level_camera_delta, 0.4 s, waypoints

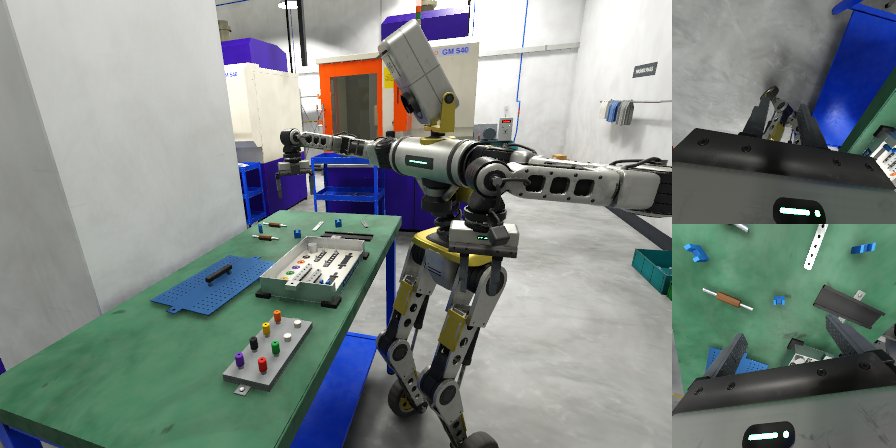R -167 297 1289, 2 100 -4, 96 0 27, 110. L 250 330 580, 0 100 0, -93 0 36, 39. Base. Camera 478, -2 32 95, 100 5 0

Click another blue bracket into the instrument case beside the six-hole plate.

R490519496505525501500 L500500500 B500500500
